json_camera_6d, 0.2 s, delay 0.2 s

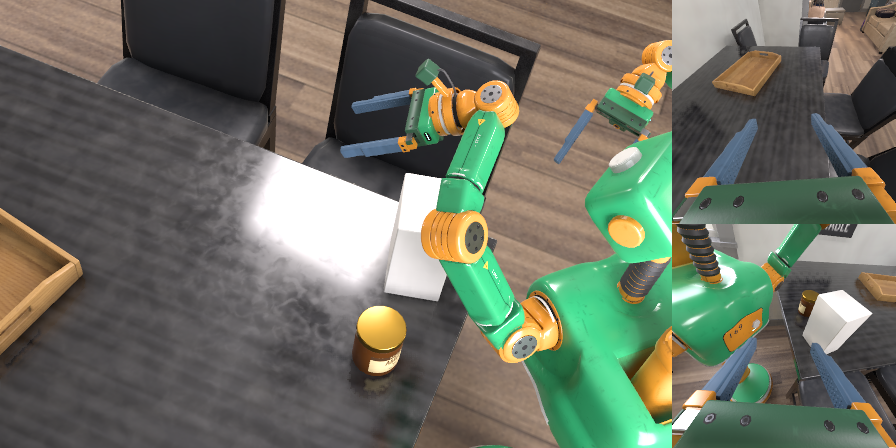R 412 -88 1461, -57 82 2, -79 -55 27, 80. L 30 -148 1365, -88 10 47, 20 -81 55, 80. Camera 1349, 7 -58 -81
{"right": {"position": [0.412, -0.088, 1.461], "rotation": [-0.235, -0.140, -0.962, -0.791, -0.548, 0.274], "gripper": 0.080}, "left": {"position": [0.030, -0.148, 1.365], "rotation": [-0.432, -0.581, -0.690, 0.202, -0.808, 0.554], "gripper": 0.080}}

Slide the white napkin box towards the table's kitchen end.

{"done": true}
